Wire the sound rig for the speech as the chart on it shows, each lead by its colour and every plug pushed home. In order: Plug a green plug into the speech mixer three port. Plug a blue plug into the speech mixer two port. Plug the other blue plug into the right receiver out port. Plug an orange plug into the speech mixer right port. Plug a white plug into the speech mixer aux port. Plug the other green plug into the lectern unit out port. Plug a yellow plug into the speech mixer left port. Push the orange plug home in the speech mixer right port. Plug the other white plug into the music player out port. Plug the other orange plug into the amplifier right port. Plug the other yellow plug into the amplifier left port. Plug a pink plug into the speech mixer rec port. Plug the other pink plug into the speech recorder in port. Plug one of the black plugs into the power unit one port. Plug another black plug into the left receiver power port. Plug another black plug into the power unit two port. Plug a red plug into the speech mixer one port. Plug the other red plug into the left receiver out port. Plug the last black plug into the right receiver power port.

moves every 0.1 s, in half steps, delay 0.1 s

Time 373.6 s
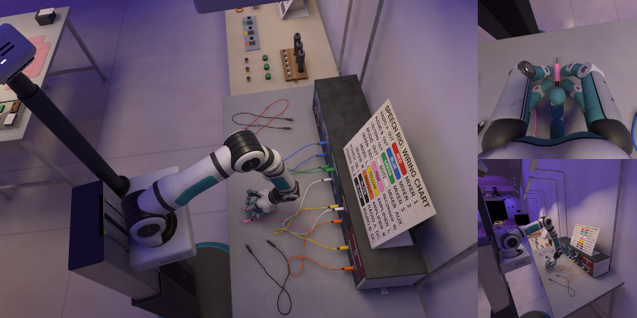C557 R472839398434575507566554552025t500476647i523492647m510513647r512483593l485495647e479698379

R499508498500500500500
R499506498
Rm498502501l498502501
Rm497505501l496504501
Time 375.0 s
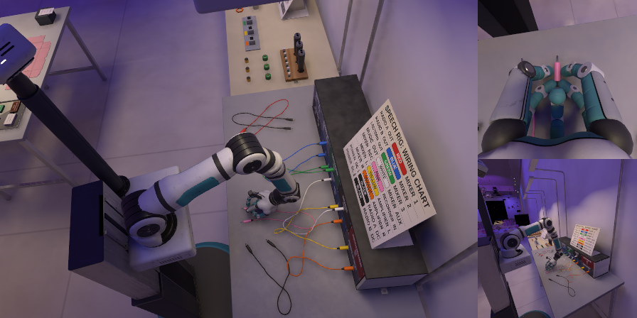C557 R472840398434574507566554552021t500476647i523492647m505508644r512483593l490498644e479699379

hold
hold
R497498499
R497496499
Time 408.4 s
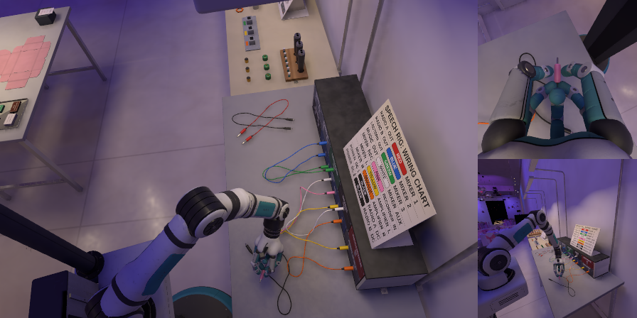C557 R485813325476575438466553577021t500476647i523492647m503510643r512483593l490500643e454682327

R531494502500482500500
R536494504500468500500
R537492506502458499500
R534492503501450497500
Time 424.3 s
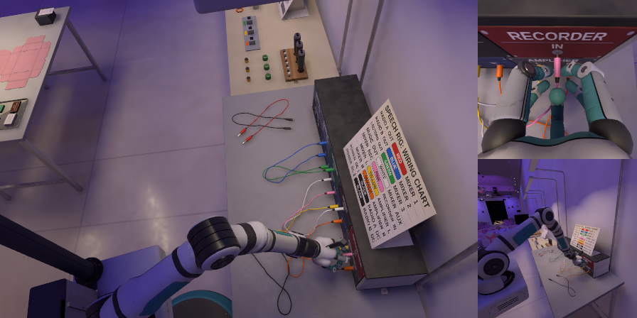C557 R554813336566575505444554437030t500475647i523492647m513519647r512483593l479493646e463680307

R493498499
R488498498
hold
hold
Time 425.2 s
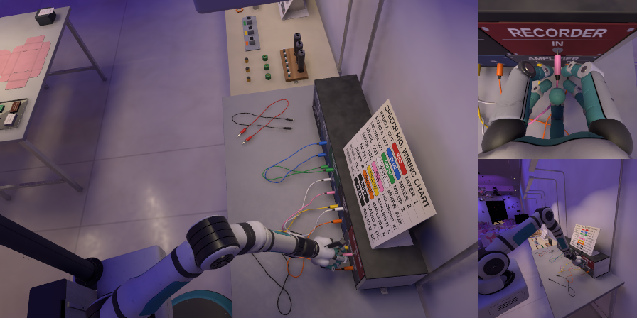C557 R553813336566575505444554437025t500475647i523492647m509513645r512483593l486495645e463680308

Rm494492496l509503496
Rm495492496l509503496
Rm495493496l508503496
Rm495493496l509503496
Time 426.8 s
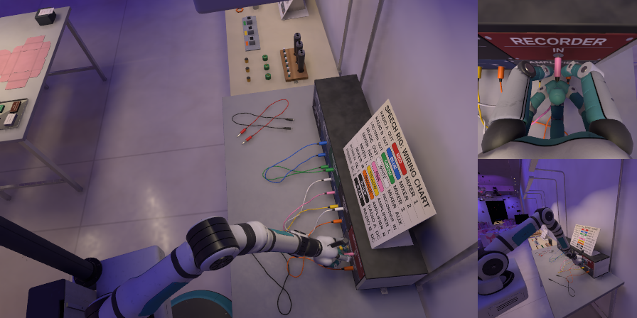C557 R555812336565575505444553436020t500476647i523492647m501508642r512483593l492501643e463681307

R532496499m495488492
hold
R525498498
R514498498
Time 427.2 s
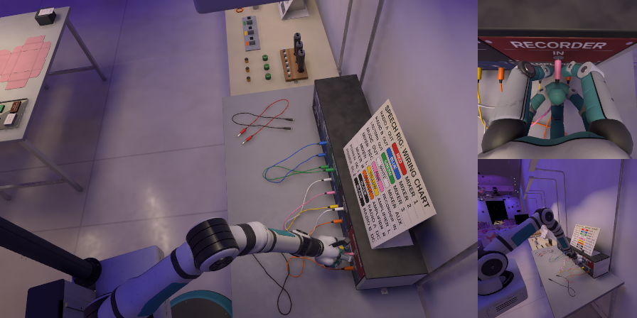C557 R556811336565576505444553436021t500476647i523492647m500511642r512483593l490503642e464681307

R501498497
R501500497
Rl513502492
Rm494489493
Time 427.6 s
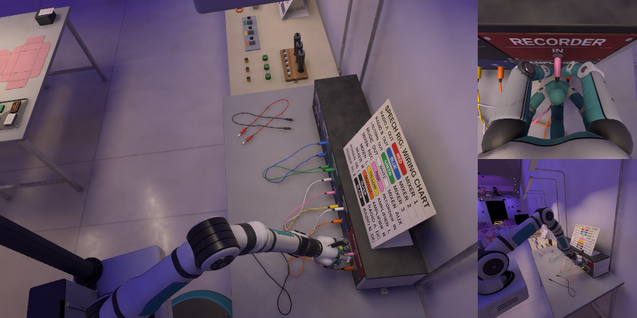C557 R555812336566575505444553437020t500476647i523492647m502508642r512483593l492500642e463680307

Rl513504492
Rm503504500l496499500
Rm504505500l494498500
hold
Rm506503500l495496500
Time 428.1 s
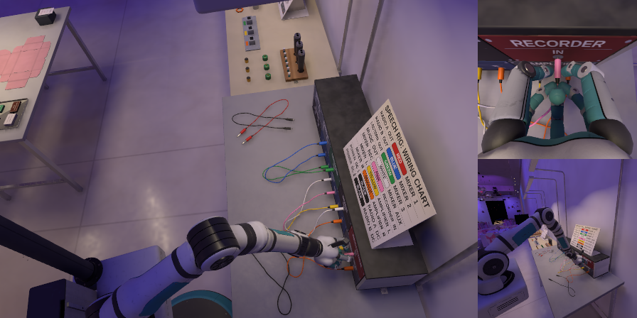C557 R556811336566575505444553437023t500476647i523492647m504512642r512483593l488500642e463681307

Rm505504500l495496500
Rm505505502l493496502
Rm503503504l496497504
Rm501499502l500499502
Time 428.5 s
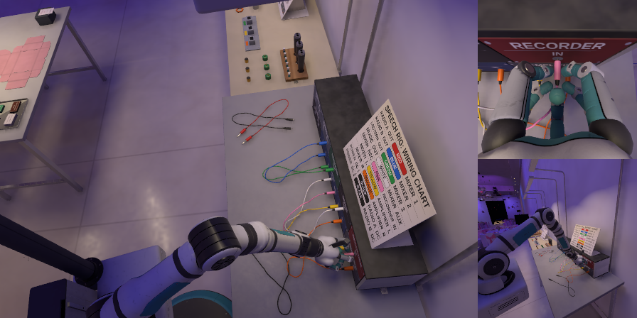C557 R556812336566575505444554437027t500476647i523492647m510516643r512483593l482495643e463681307

Rm500498502l502500502
Rm500499502l501500502
Rm501500502
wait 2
R490502498
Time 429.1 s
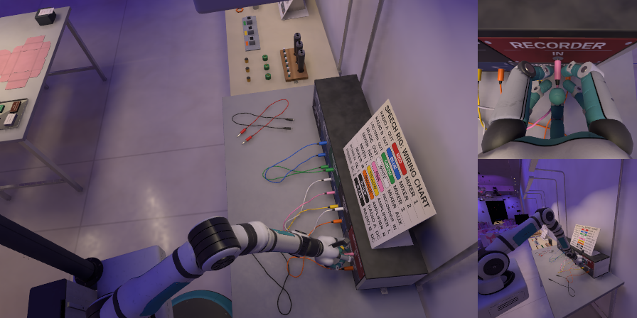C557 R556812336566575505444554437027t500476647i523492647m511515647r512483593l482495647e463681307

R483504496
R488502496
hold
hold
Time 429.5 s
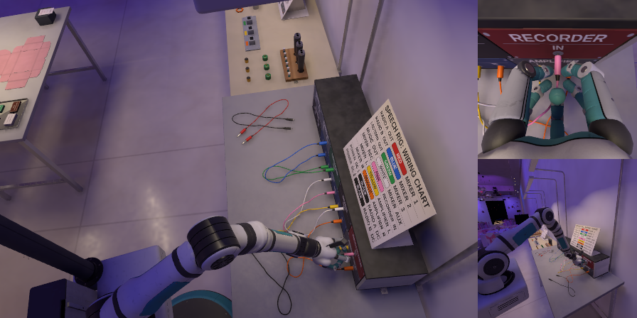C557 R554812336566575505444554437027t500476647i523492647m511515647r512483593l482495647e463680308

hold
Rm495493497l509502497
Rm493491495l511503495
Rm493491495l511503494
Rm494491495l511503494
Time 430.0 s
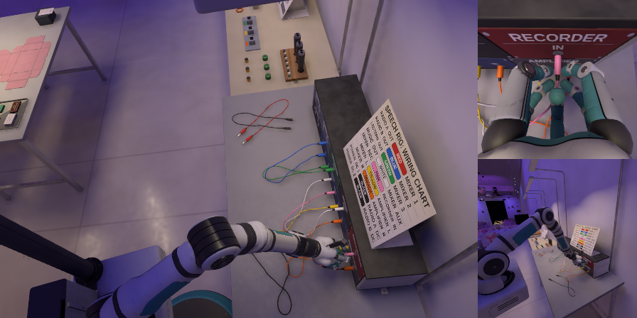C557 R554812336566575505444554437021t500476647i523492647m506508643r512483593l491497643e463680308

Rm494492495l510503495
Rm494492495
Rm493492494l510504494
Rl510505493
hold
Rl510505493
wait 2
R506494498
R512492497
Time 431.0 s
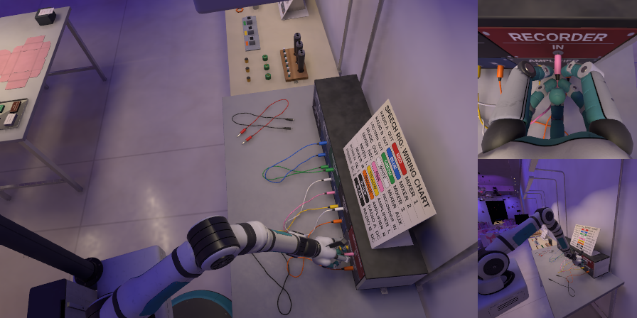C557 R554812336566575505444554437020t500476647i523492647m506506643r512483593l493496643e463680308

R521494498m492491492l511505492
R525496498
R528496499l513502492
R527494497m494489492
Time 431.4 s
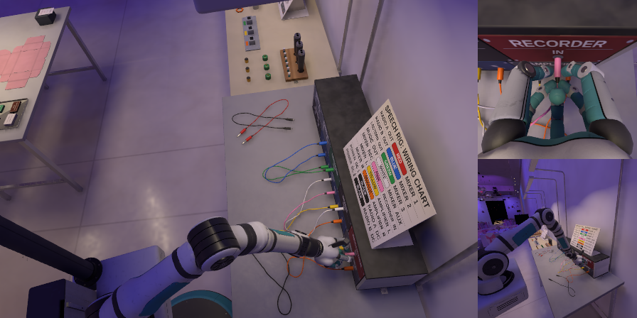C557 R557812336566575505444553437021t500476647i523492647m503509643r512483593l491499643e464682307

Rm494488492l513502492
hold
R506496498
R492496497
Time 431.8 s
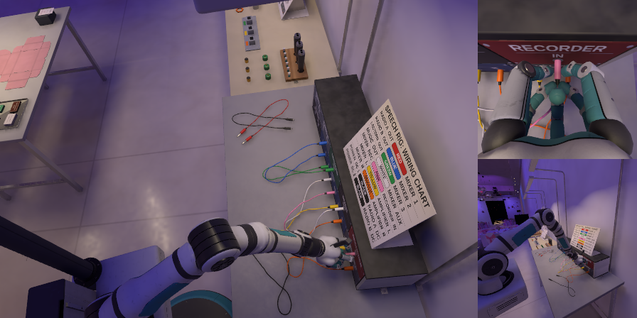C557 R557812336566575505444553436022t500476647i523492647m502510643r512483593l489501643e464681307

R495496498
R499496498m493489492l513504492
Rm492490492l512505492
Rm491490492
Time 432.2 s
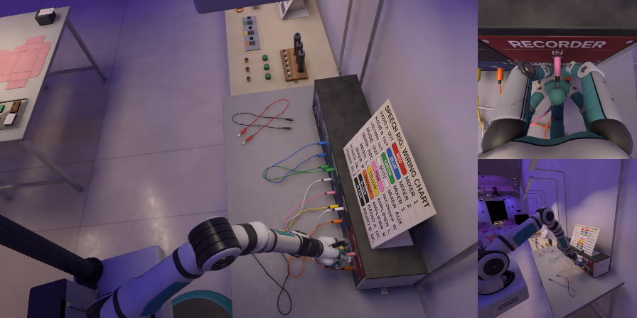C557 R556812336566575504444553437020t500476647i523492647m504508642r512483593l492498643e463681307

Rm503504500l495498500
Rm504505500l494498500
hold
Rm505505501l494497501
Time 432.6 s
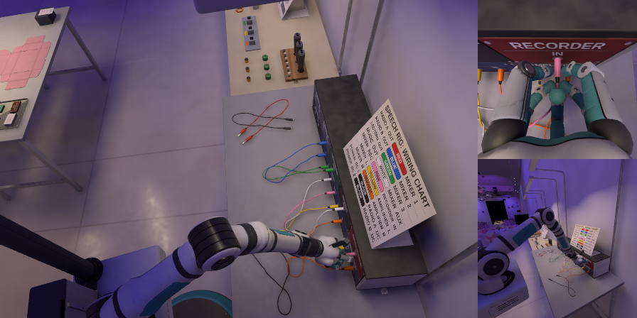C557 R557811336566575504444554437023t500476647i523492647m506511642r512483593l488498642e463681307

Rm505505503l494497503
Rm503503503l496498503
Rm501500502l499499502
Rm500499502l500499502
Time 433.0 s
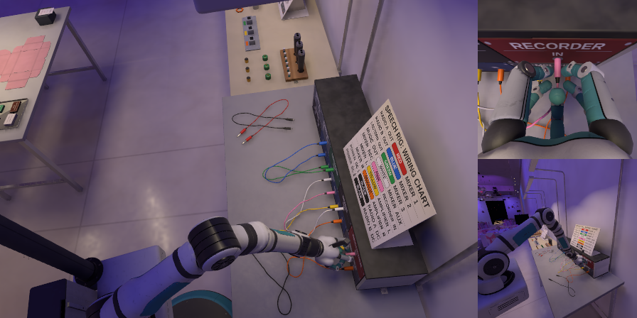C557 R556812336566575505444554437027t500476647i523492647m511515646r512483593l482494646e463681307

Rm500499501
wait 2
R494492496
R490486496
R481476495
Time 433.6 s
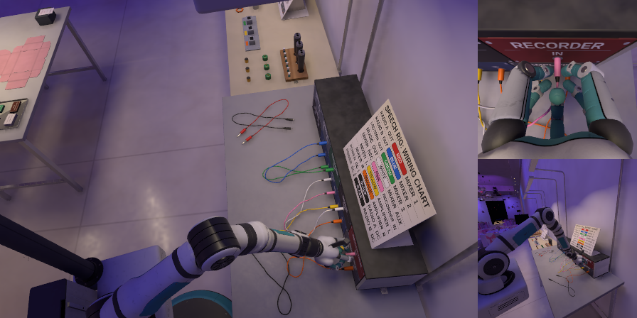C557 R556811336566575505444554437027t500476647i523492647m511515646r512483593l482494647e463680307

R470468495
R456466494500502500500
R447470492501508502500
R448482494499520503500
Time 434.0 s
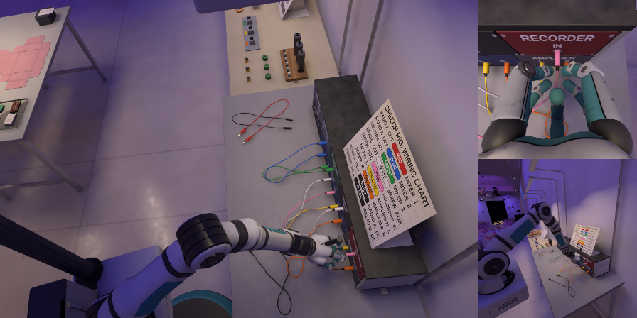C557 R547804335566575503442554438027t500476647i523492647m511515646r512483593l482494647e457671307

R454496498500534504500
R461506499500542506500
R469510498500546506500
R471512497501552508500
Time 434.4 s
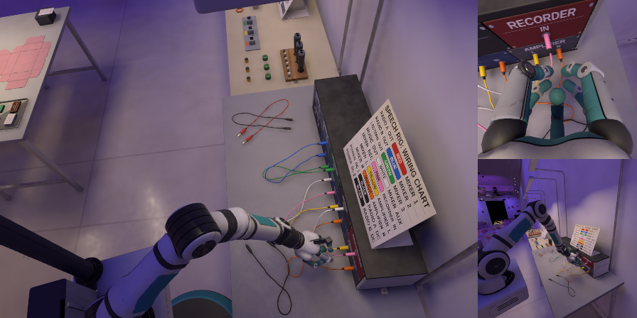C557 R538805335561577484425551458027t500476647i523492647m511515646r512483593l482494647e453671313

R469510498503560507500
R466512497503566507500
R464516498506566508500
R463516500506566508500
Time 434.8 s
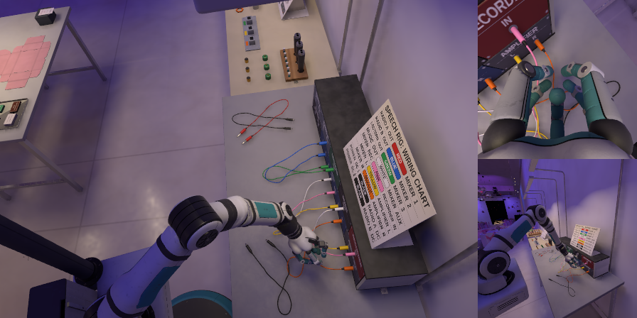C557 R532807334546581464412548494027t500476647i523492647m511515646r512483593l482494647e453675318

R462516498507566506500
R464516498509566505500
R468516496509566505500
R470518495508566503500
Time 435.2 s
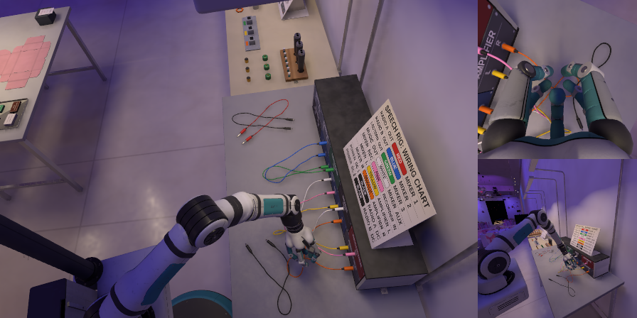C557 R523811334521585451419543540027t500476647i523492647m511515646r512483593l482494647e455682321

R469518493508566503500
R467518494510564502500
R467520494511564500500
R466524491508556499500
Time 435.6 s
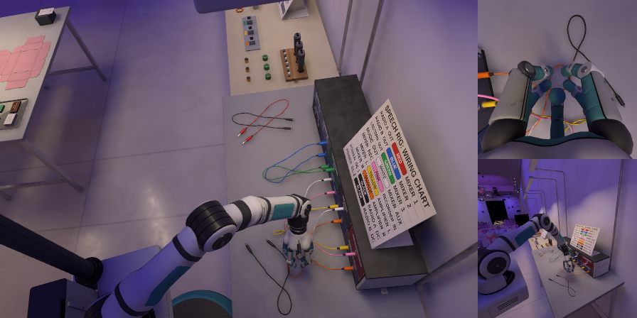C557 R515817333492589455454537581027t500476647i523492647m511515646r512483593l482494647e460689320

R466530486506544500500
R471532482504528498500
R481526480502512499500
R489516485
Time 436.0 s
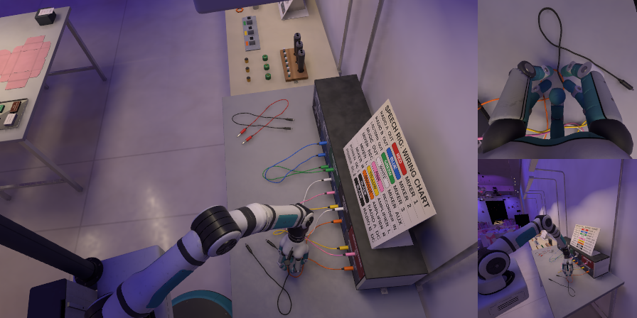C557 R509823330483590460474535590027t500476647i523492647m511515646r512483593l482494647e462691318

hold
R499500498
hold
hold
R490520472491502504500
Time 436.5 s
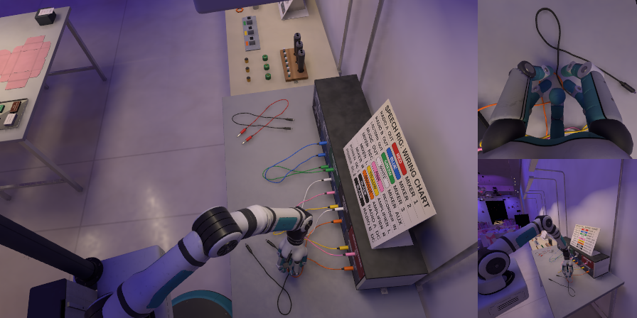C557 R508825329483590460474535590027t500476647i523492647m511515646r512483593l482494647e462691318

R484544450482502508500
R484550457478502509500
R488542477478504509500
R492534490478504509500
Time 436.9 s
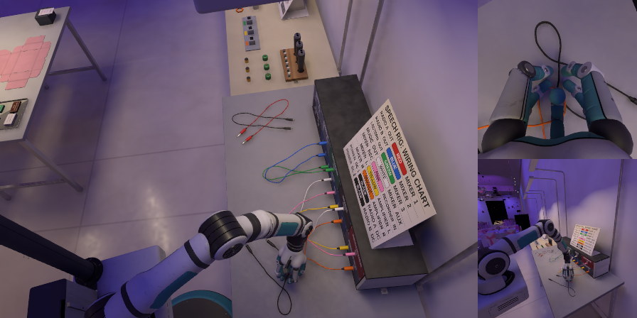C557 R505833321477583449473545585027t500476647i523492647m511515646r512483593l482494647e466705319

R497528497480502508500
R499522498487500505500
R499516498496500502500
R497508499
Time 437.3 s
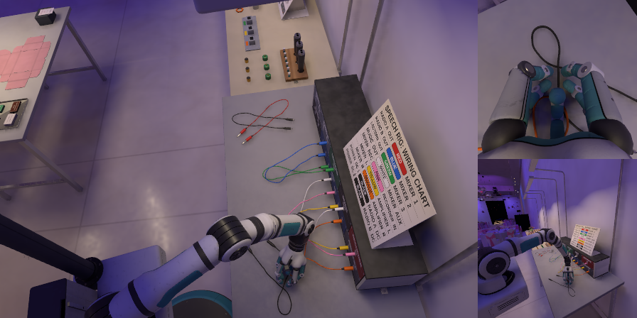C557 R505839321472574440472554579027t500476647i523492647m511515646r512483593l482494646e466717321

R497504497m499501501l499502501
R497504497m499502502l498504501
Rm498504503l497505502
Rm498507503l495507502
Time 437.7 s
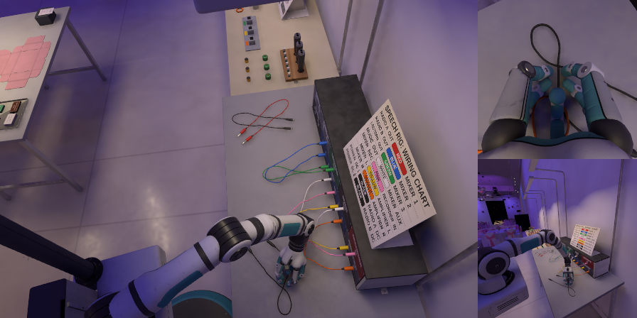C557 R505840321472575440472554580025t500476647i523492647m511512646r512483593l484493646e466717321

Rm497509503l494509502
Rm492498500l504509500
Rm490491493l511508493
Rl510507493
Rm496497496l504503496
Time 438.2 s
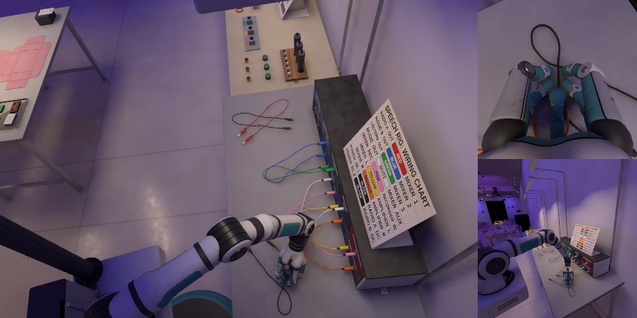C557 R504840321472575440472554580021t500476647i523492647m505508644r512483593l491498644e466717321

Rm494496496l506504496
Rm493495495l507505495
Rm492494494l508506494
Rm492493493l508506494
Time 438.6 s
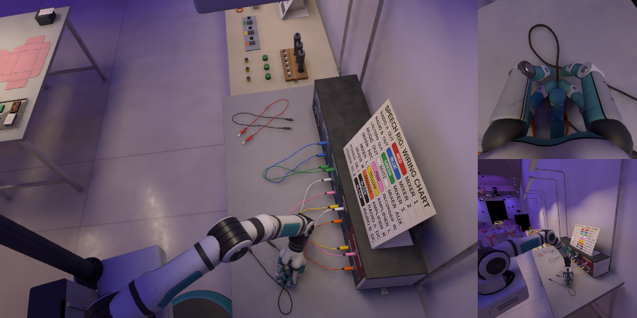C557 R504840321472575440472554580020t500476647i523492647m504507643r512483593l492498643e466717321

Rm492493493
Rm492493493
hold
hold
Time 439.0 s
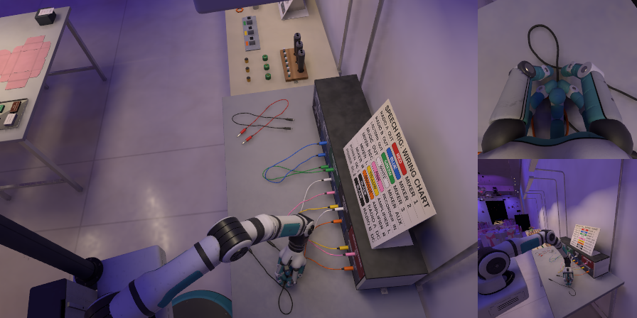C557 R504840321472575440472553580020t500476647i523492647m504507643r512483593l492499642e466717321

R499496498
R499494498
R498490496
R497486497
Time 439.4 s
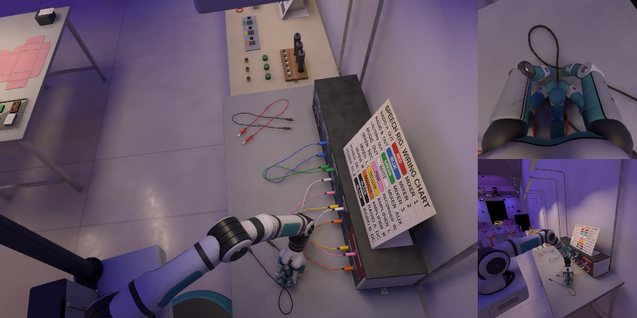C557 R504840321472575440472553580020t500476647i523492647m504507643r512483593l492499642e466716321

R497480499
R497476499
R499474498
R499474498
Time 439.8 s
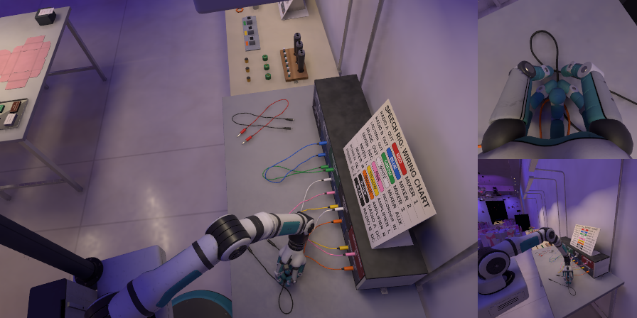C557 R504836321472575440472553580020t500476647i523492647m504507643r512483593l492499642e466713321

R499482498
hold
hold
hold
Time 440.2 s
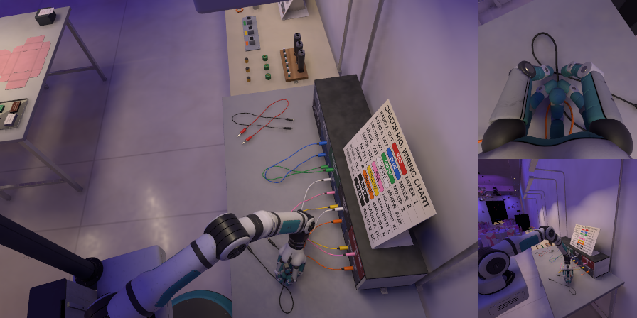C557 R504833321472575440472553580020t500476647i523492647m504507643r512483593l492499642e465710321

hold
R496488495
R492474492502498499500
R490454487506498498500
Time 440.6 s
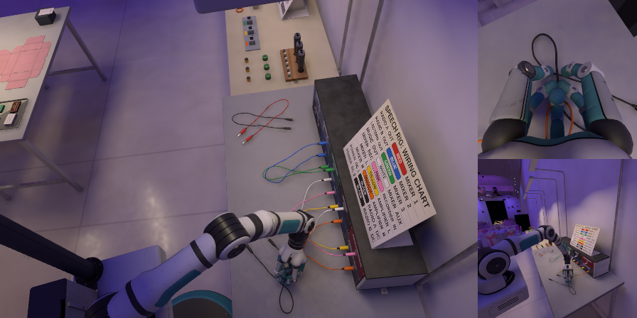C557 R504830321472575440471553580020t500476647i523492647m504507643r512483593l492499642e465707321

R485436485509496496500
R482422484509496496500
R482416482509496496500
R481416480510496498500
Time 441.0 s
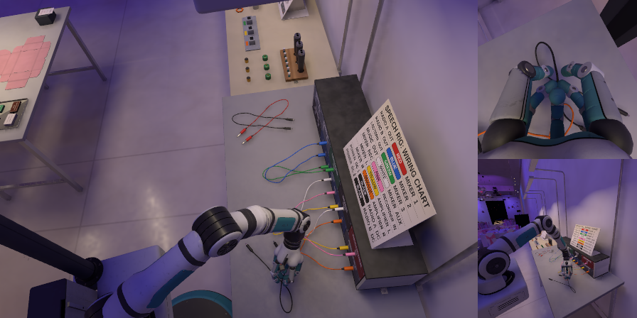C557 R501815317477580445471548582020t500476647i523492647m504507643r512483593l492499642e461686317

R478416479510494498500
R479416481509494496500
R480414482509496496500
R486416486510496498500
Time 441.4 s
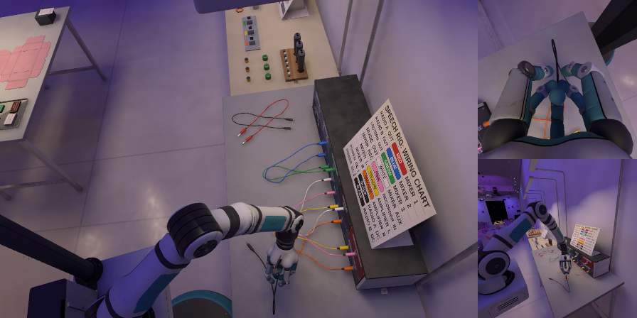C557 R496797314482585450469543585020t500476647i523492647m504507643r512483593l492499642e451666310

R492418492510496498500
R498422494509496496500
R498430496507496497500
R498448496506498500500
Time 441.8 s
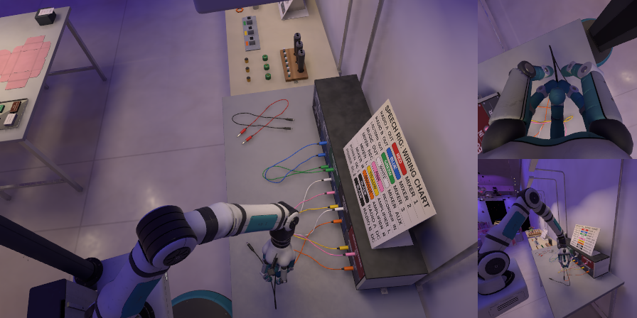C557 R496780313486589456467537587020t500476647i523492647m504507643r512483593l492499642e442654302

R498468496
R501484497500498500500
hold
R498498496500500500500
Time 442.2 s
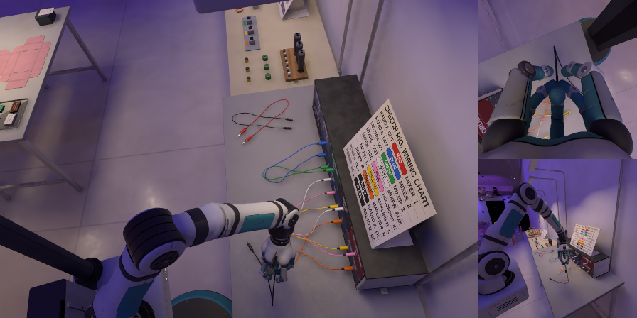C557 R496776313486589457466536587020t500476647i523492647m504507643r512483593l492499642e440651301

R497498497
hold
hold
hold
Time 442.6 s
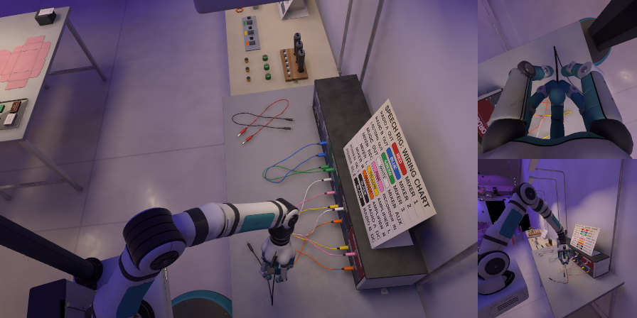C557 R496776313486589457466536587020t500476647i523492647m503507642r512483593l493499642e440651301

hold
hold
hold
hold
